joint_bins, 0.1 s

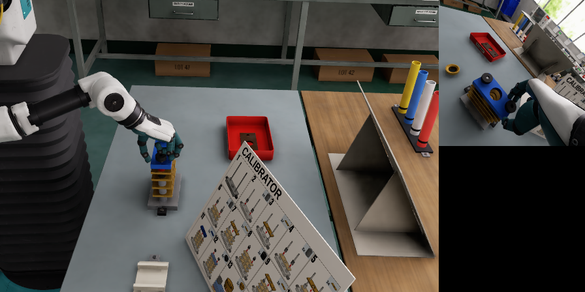R joints -1 56 116 52 -66 9, 442 -391 966, 0 -1 -100, 97 23 0, 42, tips 15 19 124, 24 75 125, 6 75 125, -10 40 66, -22 39 60. Torso joints 400. Base. Camera 498 -1347 1683, 8 81 -58, 100 -8 3

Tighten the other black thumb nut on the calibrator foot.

137 128 119 150 121 93 110 128 128 128 128 128 128 128 128 128 128 128 128 128 128 128 128 128 128 128
